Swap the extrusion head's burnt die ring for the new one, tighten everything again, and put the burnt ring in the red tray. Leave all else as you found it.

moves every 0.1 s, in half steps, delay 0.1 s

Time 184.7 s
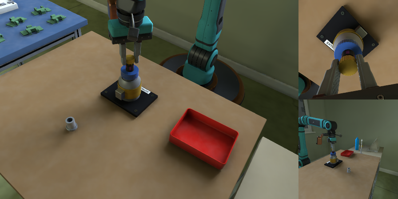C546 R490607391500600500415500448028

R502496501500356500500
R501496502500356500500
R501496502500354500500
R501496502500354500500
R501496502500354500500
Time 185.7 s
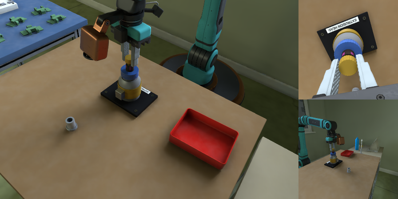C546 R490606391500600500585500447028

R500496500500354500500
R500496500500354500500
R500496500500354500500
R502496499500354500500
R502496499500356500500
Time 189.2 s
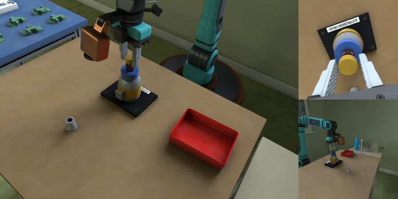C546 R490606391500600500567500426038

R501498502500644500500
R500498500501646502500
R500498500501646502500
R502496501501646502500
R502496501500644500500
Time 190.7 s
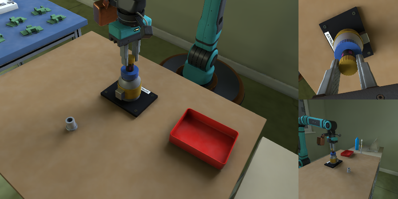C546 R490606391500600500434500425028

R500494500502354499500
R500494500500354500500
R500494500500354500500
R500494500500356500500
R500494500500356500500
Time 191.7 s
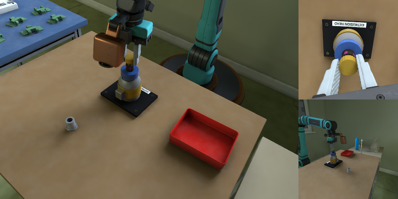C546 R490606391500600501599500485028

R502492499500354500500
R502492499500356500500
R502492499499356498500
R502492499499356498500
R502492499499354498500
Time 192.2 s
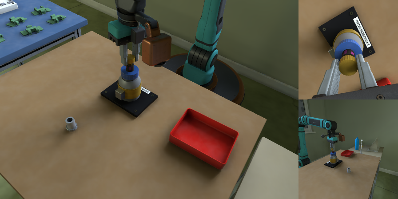C546 R490606391499600500565500576028

R502490499499354498500
R502490499500354500500
R502490499500354500500
R502490501500354500500
R502490501500368500500
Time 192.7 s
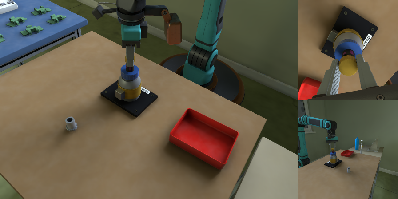C546 R490605391500600500469500595028

R502494501500410500500
hold
R502496499502484499500
hold
R501498502500498500500
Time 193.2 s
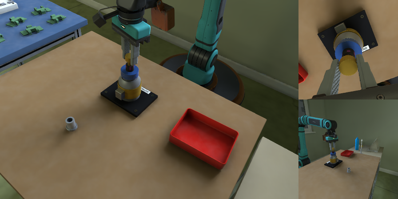C546 R490605391500600500435500576028

R501498502
hold
hold
R502488501
R502478501
R502462501500510500500
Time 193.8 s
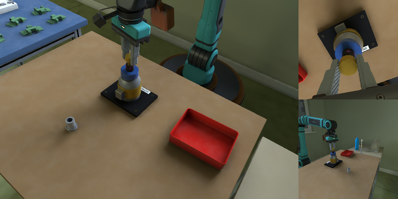C546 R490605391500600500434500575028

R498448501500524500500
R482444501497552503500
R457446504491580505500
R431466505481606507500
R409490507474620510500
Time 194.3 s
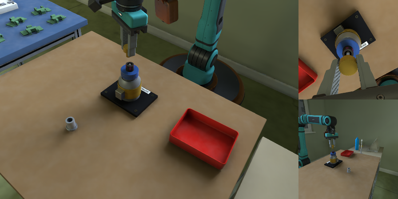C546 R488596391499600499454501589028

R396516509467626509500
R393534510467626507500
R397550511468626503500
R403562511472624498500
R413576510476622490500
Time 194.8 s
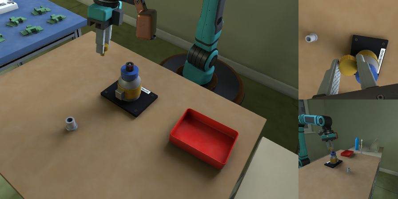C546 R468599392487598485536518591028

R424584511479620485500
R441588511486618479500
R455590511493618475500
R472586510500616471500
R482582509508616469500
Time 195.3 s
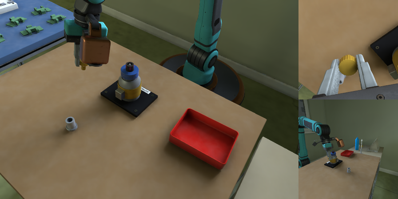C546 R452617394486598487596517523028

R490574509510614470500
R496568507512614476500
R500560506510608483500
R503550503506598490500
R503542503503574495500
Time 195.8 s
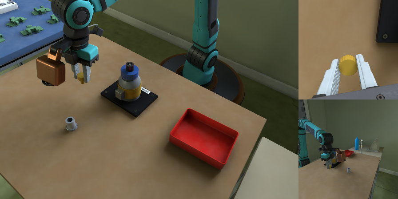C546 R450631395498600498589501454028

R502532501502548499500
R502524501
R502516499
hold
R502502501
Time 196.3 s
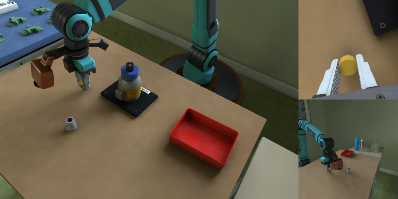C546 R451639396500600500567500426028

hold
R502498501
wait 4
R502496501
R502494501
hold
hold
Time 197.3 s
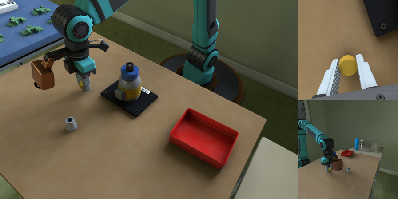C546 R451639396500600500567500426028

hold
R502500501
R502502501500500500515
R502502501500500500513
hold
hold
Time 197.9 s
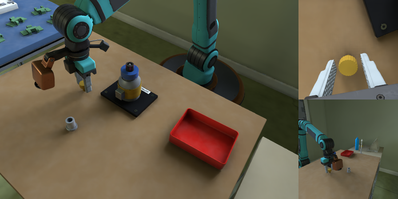C546 R451639396500600500567500426041

R502496499500500500535
R502480501
R502460501498504501500
R502440501497514503500
R504424499493530506500
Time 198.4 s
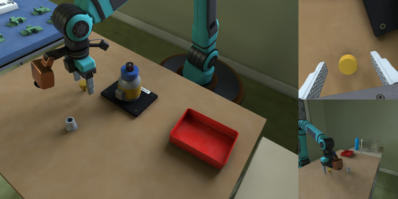C546 R451638396500600500567500426076

R507410496485558513500
R512400492474586518500
R524394489462604519500
R536392488455612517500
R552400487458612506500
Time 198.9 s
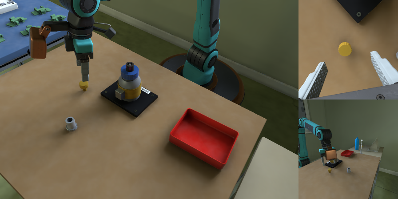C546 R452620395490599490531494405076

R567408487461610494500
R584424489468608482500
R595438490476606476500
R606454493489604468500
R610472493501604460500
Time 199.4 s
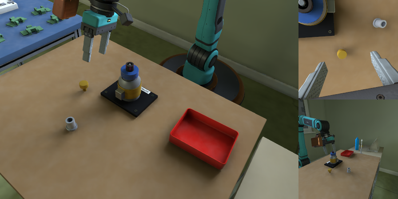C546 R465603392479595478457471415076

R609494494513606457500
R601514496521608457500
R583534499521610465500
R558548500515612473500
R534556503510614485500
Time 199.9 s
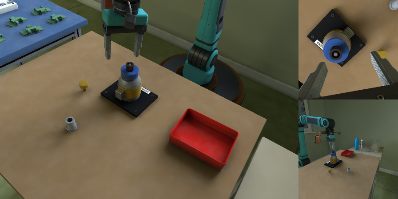C546 R486602390494600494405493469076

R515556502504610491500
R507552502503590495500
R502544501501562498500
R502534501499534498500
R502524501500514500500
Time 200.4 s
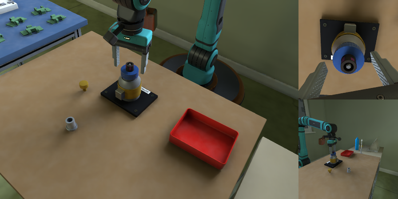C546 R490613391500600500407500537076

R501514502
R501508502500500500460
R501506502500500500460
R501502502500500500460
R502500501500500500460
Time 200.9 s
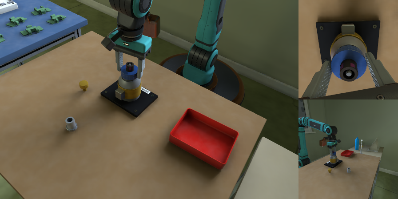C546 R490617391500600500409500542054

R502500501500500500490
R502500501500500500490
R502500501500500500490
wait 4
R502500501500456500500
R502500501500414500500
R502500499500376500500
R502500499500362500500
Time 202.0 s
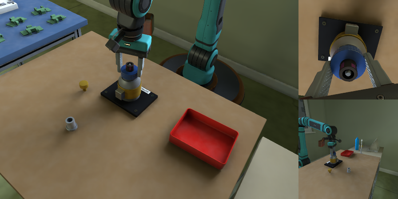C546 R490617391500600500402500518054

R502500499500358500500
R502498499500360500500
R502498499500360500500
R502500499500360500500
R502500499500358500500
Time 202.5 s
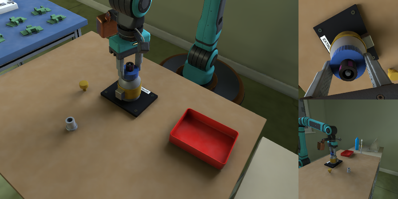C546 R490617391500600500430500429054

R502500499500358500500
R502500499500360500500
R502500499500360500500
R502500499500360500500
R502500499500358500500
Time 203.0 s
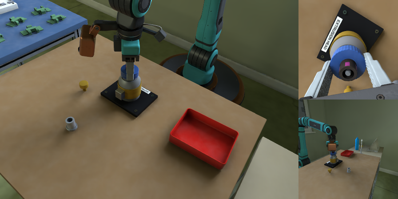C546 R490617391500600500519500402054

R502500499500358500500
R502500499500360500500
R502500499500360500500
R502500499500360500500
R502500499500358500500
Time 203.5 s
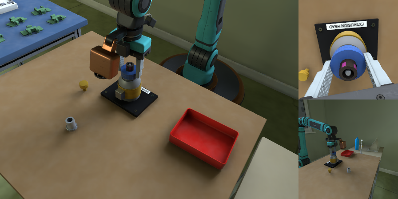C546 R490617391500600500596500471054

R502500499500358500500
R502500499500360500500
R502500499500360500500
R502500499500360500500
R502500499500358500500
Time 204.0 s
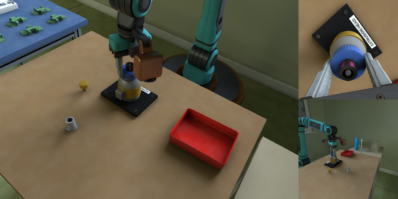C546 R490617391500600500578500563054

R502500499500358500500
R502500499500360500500
R502500499500360500500
R502500499500360500500
R502500499500358500500
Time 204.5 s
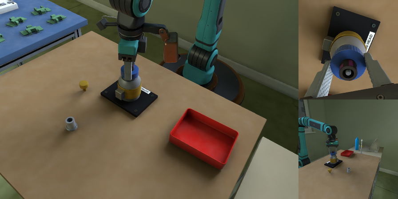C546 R490616391500600500501500600054

R502500499500366500500
R502500499500402500500
hold
R502500499500478500500
hold
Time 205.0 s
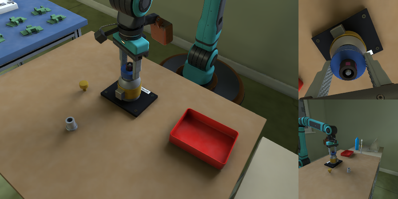C546 R490616391500600500436500577054

hold
hold
R502498501500500500500
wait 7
R502498499500544500514
R502500499500590500510
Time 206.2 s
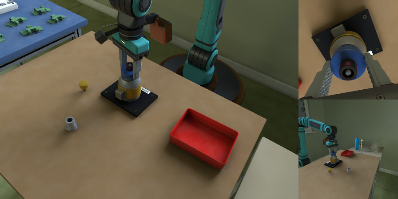C546 R490616391500600500437500578060

R502500499500628500500
R500500500500642500500
R501498502500644500500
R501496502498646501500
R501496502498646501500
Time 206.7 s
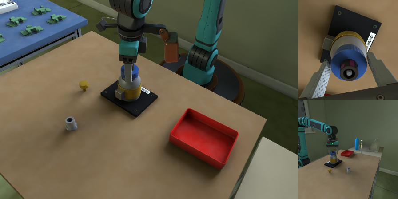C546 R490617391500600501516499599064

R501496502498646501500
R501498502500644500500
R501498502500644500500
R501498502500644500500
R501496502498646501500
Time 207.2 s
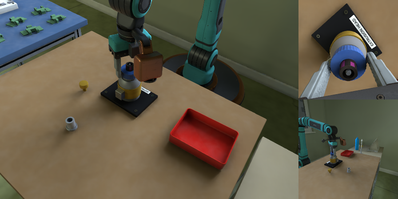C546 R490617391500600501593500538064

R502496501498646501500
R502496501498646501500
R502498501500644500500
R500498500500644500500
R500500500501644502500
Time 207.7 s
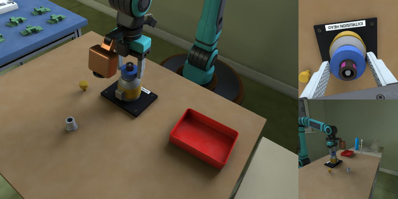C546 R490617391501600500574499433064

R501498502501646502500
R502498501500646500500
R502498501500646500500
R501498502502644499500
R501498502502644499500
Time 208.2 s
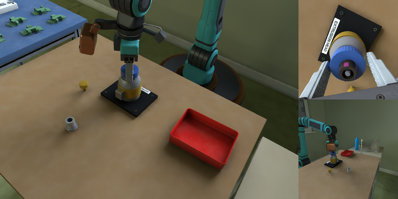C546 R490617391500600500482500402064

R501498502502644499500
R502498501500646500500
R502498501500646500500
R502496501500644500460
R501496502500588500460
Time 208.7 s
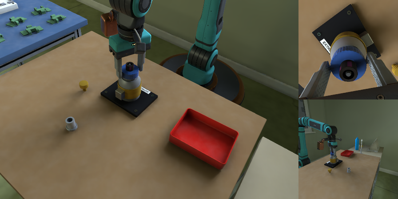C546 R490617391500600500411500455064

R501496502500500500460
R502496501500420500490
R502496501500374500490
R502496501500358500490
R502496501500354500500
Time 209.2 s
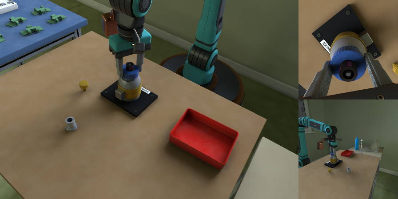C546 R490617391500600500420500440055

R501496502500356500500
R500496500500356500500
R500496500500356500500
R500498500500354500500
R500498500500354500500
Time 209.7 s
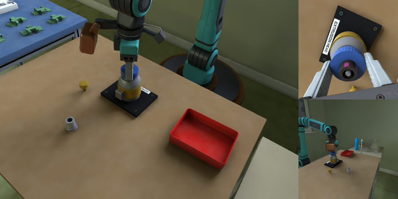C546 R490617391500600500509500400055

R500498500500354500500
R500498500500354500500
R500498500500356500500
R500498500498356501500
R500498500498356501500
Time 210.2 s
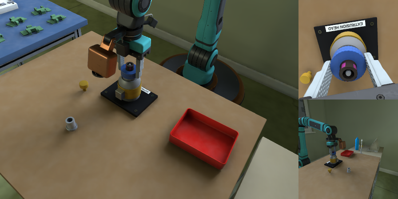C546 R490616391500600500590500456055

R502498499498354501500
R502498499498354501500
R502498499498354501500
R502498499498354501500
R502496499498354501500
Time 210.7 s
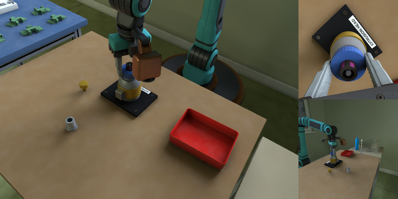C546 R490616391500600500585500553055

R502496499500354500500
R502496499500356500500
R502496499500356500500
R502496499499356498500
R502496499499354498500
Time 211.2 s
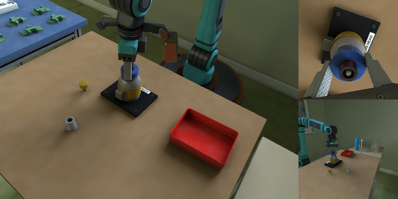C546 R490616391500600500489500599055

R502496499499368498500
R502496501500408500500
hold
hold
hold
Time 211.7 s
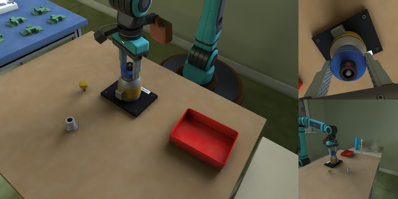C546 R490616391500600500435500576055

hold
R502496501500544500514
R502498501500590500509
R502498501500628500500
R502498501498642501500
